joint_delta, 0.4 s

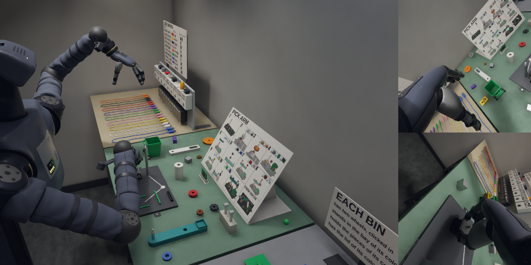R joints 55 0 -78 103 44 -66 -15, 368 213 35, 35 9 -93, -22 97 1, 12, tips 15 29 124, 15 67 125, 6 45 63, -10 43 56, -22 41 51. L joints 65 101 -23 115 105 -90 15, 361 438 362, 0 0 -100, -100 10 0, 96, tips 15 12 123, 21 -106 124, 4 -106 125, -13 -107 122, -28 -104 102. Torso joints 630. Base. Camera 426 -872 788, 17 87 -47, 98 -18 1

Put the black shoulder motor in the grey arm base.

R497500498498498503499488t501516495i502484495m500499500r500500500l500500500 L500500499499500500499500 B500500500
